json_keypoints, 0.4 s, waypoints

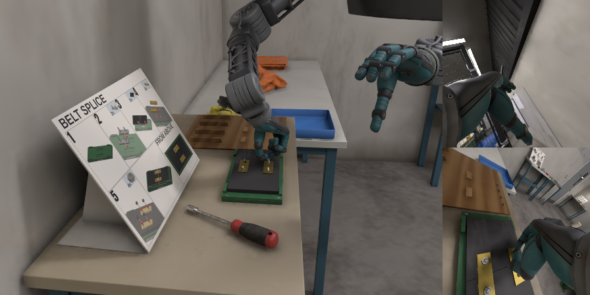R 431 -42 31, 6 6 -100, -99 -12 -7, 0, tips 18 35 106, 19 56 108, 6 45 63, -10 43 56. L 539 324 299, 79 22 -57, -55 -15 -82, 96, tips 15 12 123, 21 -106 124, 4 -106 125, -13 -107 122. Base. Camera 1045 698 479, -49 -78 -39, -84 54 -2
{"right": {"points": [423.5, -49.3, 150.8, 440.6, -40.6, 31.9, 420.8, -43.0, 30.6], "thumb": [17.7, 35.1, 106.0], "index": [18.8, 55.6, 107.8], "middle": [6.1, 44.5, 63.2], "ring": [-9.9, 43.1, 55.8]}, "left": {"points": [443.8, 298.0, 367.9, 506.6, 315.9, 251.7, 570.7, 333.1, 346.9], "thumb": [15.0, 12.0, 123.1], "index": [21.1, -105.7, 124.2], "middle": [4.0, -106.2, 125.3], "ring": [-12.5, -106.9, 121.6]}, "base": [0.0, 0.0, 0.000]}

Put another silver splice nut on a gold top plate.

{"right": {"points": [423.5, -49.3, 146.8, 440.9, -40.5, 27.9, 420.5, -43.1, 26.5], "thumb": [17.7, 38.2, 104.6], "index": [19.2, 51.7, 105.6], "middle": [6.1, 44.6, 63.2], "ring": [-9.9, 43.1, 55.7]}, "left": {"points": [444.0, 297.6, 368.0, 506.8, 315.5, 251.8, 570.8, 332.7, 347.0], "index": [21.1, -105.6, 124.2]}, "base": [-0.1, -0.1, 0.000]}
